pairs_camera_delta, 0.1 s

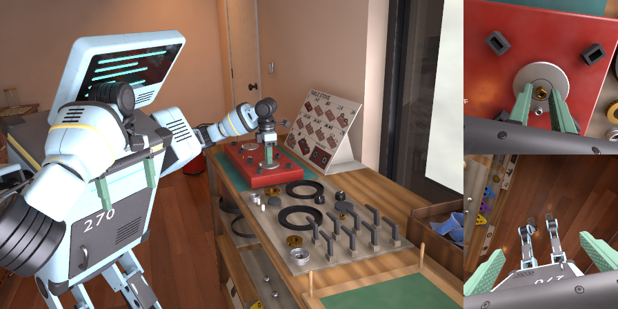R -225 85 798, 8 94 33, -60 31 -74, 110. L 145 20 1423, 8 94 33, 14 32 -94, 25. Base. Camera 1479, -8 -94 -33

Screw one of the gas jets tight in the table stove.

L: position x=+0 y=+0 z=+1 rotation rx=-0.4 ry=+0.0 rz=+0.1 grip=-3 | base forward=+0 left=+0 turn_left=+0.0
